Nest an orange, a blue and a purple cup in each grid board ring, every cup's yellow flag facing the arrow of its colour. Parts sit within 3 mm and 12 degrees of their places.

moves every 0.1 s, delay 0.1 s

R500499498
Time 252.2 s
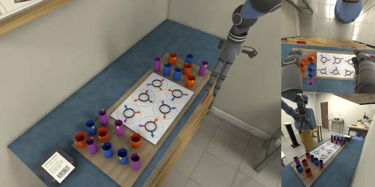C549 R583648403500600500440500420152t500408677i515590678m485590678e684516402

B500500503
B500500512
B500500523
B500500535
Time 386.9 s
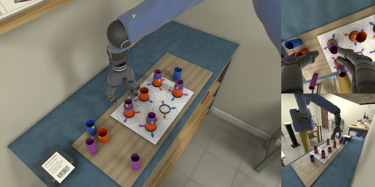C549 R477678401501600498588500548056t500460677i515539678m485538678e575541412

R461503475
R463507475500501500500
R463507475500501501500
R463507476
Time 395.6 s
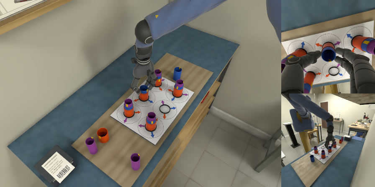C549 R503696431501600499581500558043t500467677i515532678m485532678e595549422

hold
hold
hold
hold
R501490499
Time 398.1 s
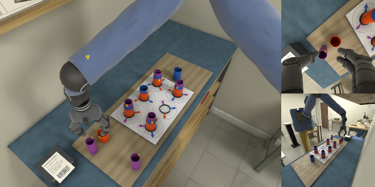C549 R446684360501600501599499517056t500460677i515538678m485538678e538542391

R492505488500505501500
R497504494500503501500
hold
hold
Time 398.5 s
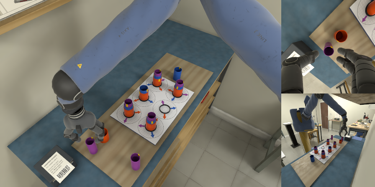C549 R442687356501600500600499510056t500460677i515538678m485538678e533544387

hold
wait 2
R502498500
hold
R502498499
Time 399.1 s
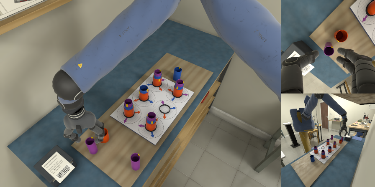C549 R443686356500600500599500510056t500460677i515538678m485538678e533544387

hold
hold
R501505499e496509502
R501512499e493514502
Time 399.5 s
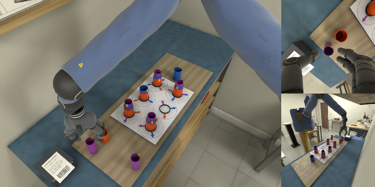C549 R443687356500600500599500510056t500460677i515538678m485538678e533544387

R501513499
R501510499
R502508499
R502507500
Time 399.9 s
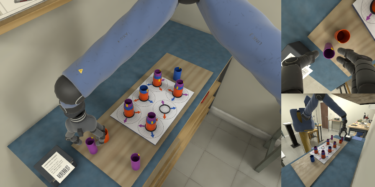C549 R443693356500600500599500510056t500460677i515538678m485538678e531547388

R501503500
R501500499
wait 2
Rt500504500i500496500m500496500
Rt500512500i500488500m500488500
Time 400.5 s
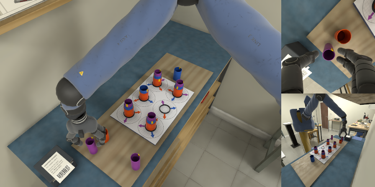C549 R443694356500600500599500510056t500460677i515538678m485538678e531549388

Rt500512500i500488500
Rt500512500i500488500m500488500
Rt500502500i500498500m500499500
Rt500504499i500496499m500497500
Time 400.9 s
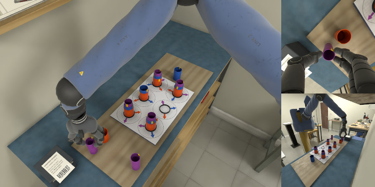C549 R443694356500600500599500510031t500472677i515527679m485526678e531549388

Rt500507497i500494497m500496498
Rt500508497i500493498m500495498
R501497499t500509497i500492498m500494498
R501489499t500507498i500493498m500496499
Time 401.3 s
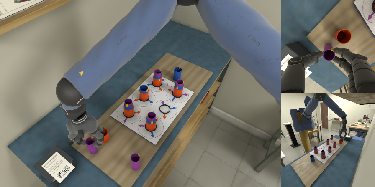C549 R443694356500600500599500510029t500474676i515526678m485525677e531549388

R501480499t500505499i500494499m500497500
R502469499
R503460500
R505452505500499500500
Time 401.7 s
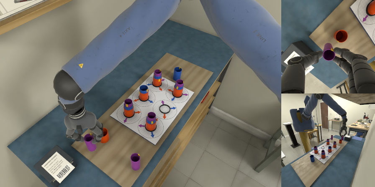C549 R443685356500600500599500510029t500473676i515526678m485525678e533545388

R510450512t500507498i500493498m500496499
R519457524t500508498m500495499e528487515
R526468535i500492498e532494523
R531480541t500508498
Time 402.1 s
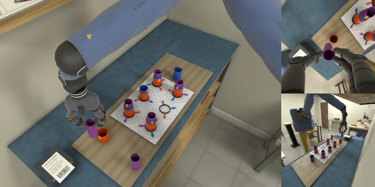C549 R449666364499600500599501511029t500474676i515526678m485525678e545536392

R533489544
R534496544
R534499544
R534500545500499499500
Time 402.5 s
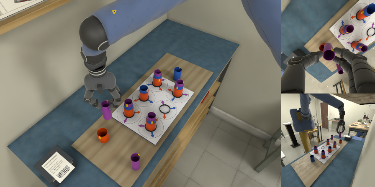C549 R464662382499600499599501511029t500474676i515526678m485524678e563536404

R535501545499499499500
R535501545499500499500
R535501546499500498500
R534502545498500498500e529504511
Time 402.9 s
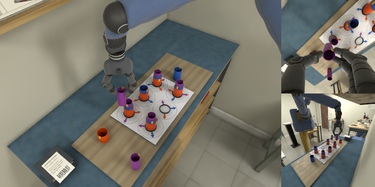C549 R479663402499600496599501512029t500474676i515526678m485524678e582542415

R534502545498500499500e527494504
R535500546499499499500t500507498i500493498m500496499e527495504
R534500544499499499500t500506498m500497499e524501506
R529503538498500499500e517504505
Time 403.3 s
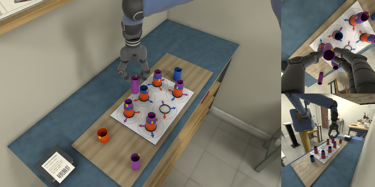C549 R494664421500600493599501513029t500474676i515526678m485524678e597542418

R523506530t500507498m500496499
R515509518499500499500t500506498m500497499
R508510509499500499500
R504506503i500494498
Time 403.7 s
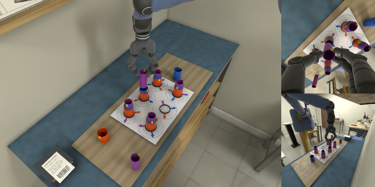C549 R503668432501599489599500513029t500473676i515526678m485525678e604543420

R502501500
hold
hold
R501503499499501499500
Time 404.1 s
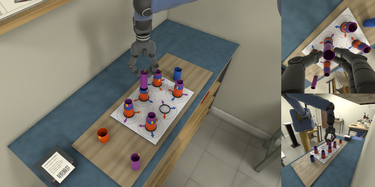C549 R503670433501599489599500513029t500473676i515526678m485525678e604544421

R501508500498503498500
R500507501
R500503501499501500500
R502500501
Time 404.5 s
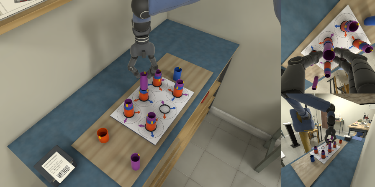C549 R503673433503599487599498510029t500473676i515526678m485525678e602546421

R502499501
R501501498503500500500
R501504494506500501500
R502509491508500501500
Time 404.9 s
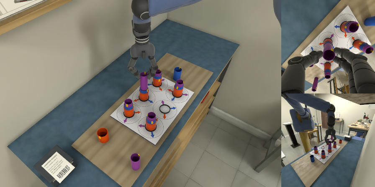C549 R503674433503599489600498510029t500473676i515526678m485524678e602547422

R503512492507500501500
R503519494504500501500
R503524497
R502524499
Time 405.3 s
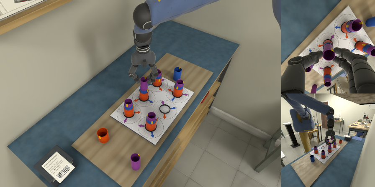C549 R503682431502600497600498510029t500473676i515526678m485525678e602548422

R501520499
R501514498
R501509498
R501503499
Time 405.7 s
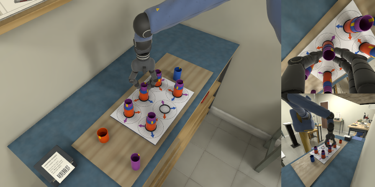C549 R503690431502600497600498510029t500473676i515526678m485525678e600554425

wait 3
Rt500503499i500497499m500498499
Rt500499500i500499500m500499500
Rt500498500i500501500m500502500
Rt500497500i500503500m500503500
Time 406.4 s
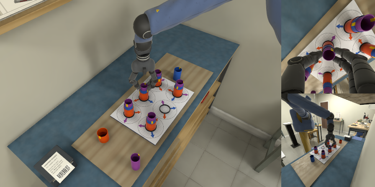C549 R503691431502600497600498510030t500473676i515527678m485525678e600554425

R502499499t500497500i500504500m500505500
Rt500493500i500508500m500509500
Rt500487500i500513500m500514500
hold
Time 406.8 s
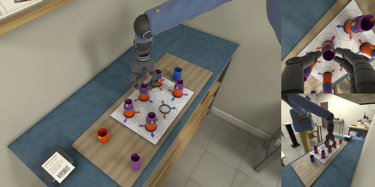C549 R503691431502600497600499510043t500467676i515532678m485532678e600554425

hold
hold
R501498499
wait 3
R501490499
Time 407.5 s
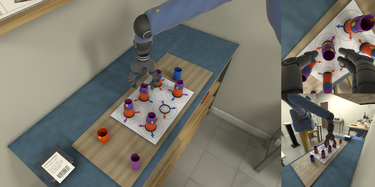C549 R503691431502600497600498510061t500457676i515542678m485541678e600554425

R501480498
R499471495
R495468490
R484476477
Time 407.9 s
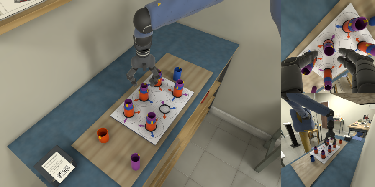C549 R503683430501600497600499509061t500457676i515542678m485541678e601550423

R474489465500501499500
R471500461500503499500
R473504464500503500500e472519502
R475504465500502501500e473518501
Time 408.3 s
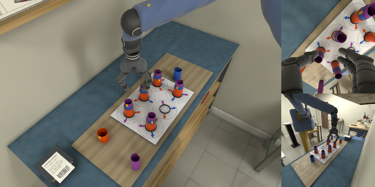C549 R491679416503600498600498507061t500457676i515542678m485541678e592550421

R475503464499502501500
R474503463500503501500e464497486
R472504461500503501500e459484477
R471505459499503501500e458485475
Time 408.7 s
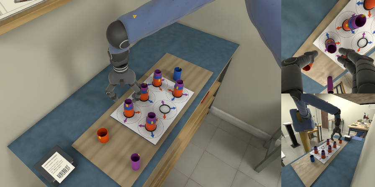C549 R479681401502600498600498503061t500457676i515542678m485541678e578552419

R469505457500503501500e459494477
R469506458500503502500
R469506459500503502500
R472508461500503502500
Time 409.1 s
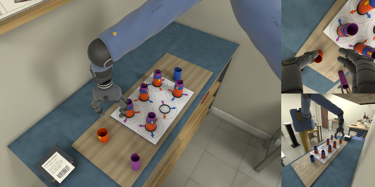C549 R464685383502600499600498498061t500457676i515542678m485541678e559546408

R477513467500503502500
R484517477500503502500
R492516487500502502500
R498513494500502501500
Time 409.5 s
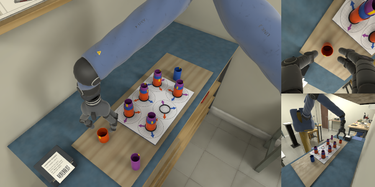C549 R454692371501600500600499494061t500457676i515542678m485541678e545547399

R501506498500501501500
hold
hold
R501498500
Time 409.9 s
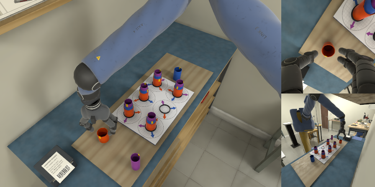C549 R454694370500600500600500493061t500457676i515542678m485541678e543549398

hold
hold
R501498500
R501498500
hold
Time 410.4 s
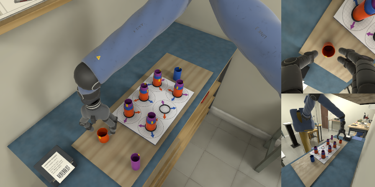C549 R453695371500600500600500493061t500457676i515542678m485541678e543549399

hold
R501505499
R500512499
R500513500
R501511499
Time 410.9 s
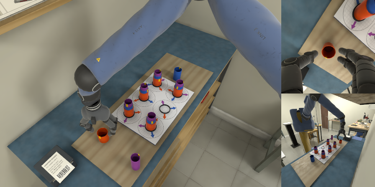C549 R453697371500600500600500493061t500457676i515542678m485541678e541551398

R502509499
R502507499
R502503499
hold
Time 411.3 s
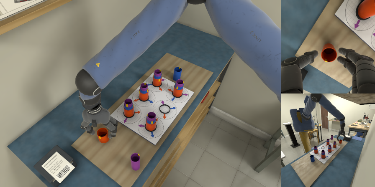C549 R453702371500600500600500493061t500457676i515542678m485541678e540553398

hold
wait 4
R501498498
hold
hold
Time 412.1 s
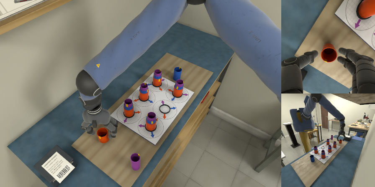C549 R453703371500600500600500493061t500457676i515542678m485541678e539553398

hold
Rt500508500i500492500m500492500
Rt500512500i500488500m500488500
Rt500512500i500488500m500488500
Rt500502500i500498500m500499500
Rt500503499i500497499m500499500
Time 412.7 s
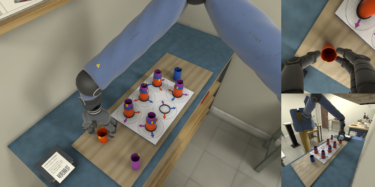C549 R453703371500600500600500493043t500467677i515533678m485532678e539553398

Rt500507498i500494498m500496499
R502494500
R502486500500499500500t500509498i500492498m500493498
R504476501500498500500
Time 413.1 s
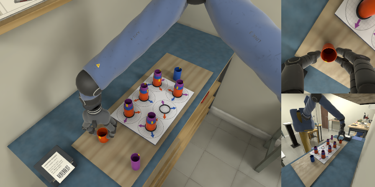C549 R453702371500600500600500493042t500467676i515533678m485531678e540553398

R508466502500497500500m500494499e515489506
R515460506500496500500
R524458512500496500500
R532462517500497500500
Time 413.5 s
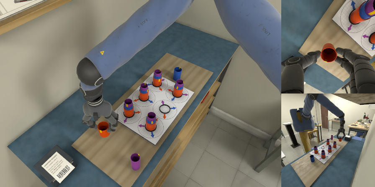C549 R457689373500600500600500497041t500468676i515532678m485531678e548547401

R536470519501497499500e538500523
R536477520501497499500e538508525
R536484520
R536488519500498499500
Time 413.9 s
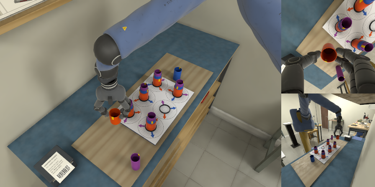C549 R471676380499600500600501502041t500468676i515532678m485531678e568545411

R535490518501497498500
R535493518501497498500e528496508
R534495517501498499500e527481499
R537496519500498499500e529467491
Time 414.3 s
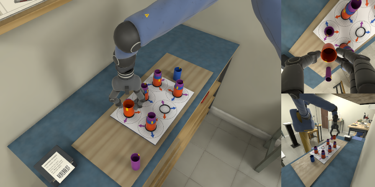C549 R487673388499600500600501506041t500468676i515532678m485531678e585547418

R542496523499497499500e531458483
R546497525498497499500e534464485
R548497526498497499500e539480495
R548502527498497499500e540493502
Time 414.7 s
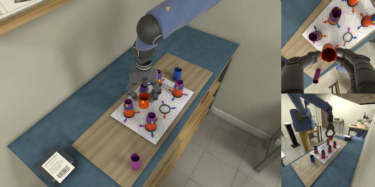C549 R505672397500600498600500510041t500468676i515532678m485531678e600531412

R547509527497496499500e535498503
R542519523497496499500
R533530517498497499500
R521538510498497499500
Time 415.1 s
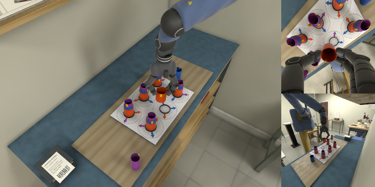C549 R525677408500600494599501515041t500468676i515532678m485531678e616528412

R509537504498497499500
R503530500499497499500
R502521500499497499500
R501511499
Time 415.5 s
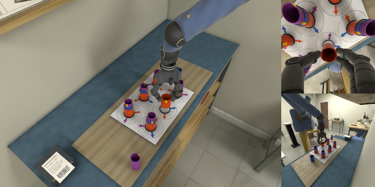C549 R530693411502600490598500520041t500468676i515532678m485531678e615537417

R501503499
hold
hold
hold
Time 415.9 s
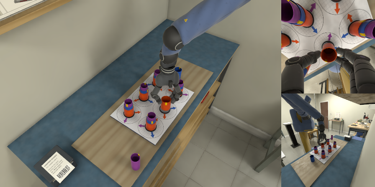C549 R530696411503599489598500521041t500468676i515532678m485531678e613539419

R501499499
hold
R501499499
hold
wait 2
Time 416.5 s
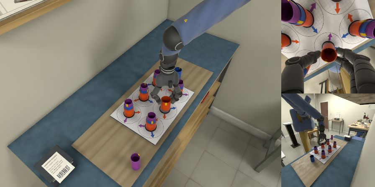C549 R530696411503599490598500521041t500468676i515532678m485531678e613539419

R500503499498501500500
R500507498497502500500
R500506499
R501502501
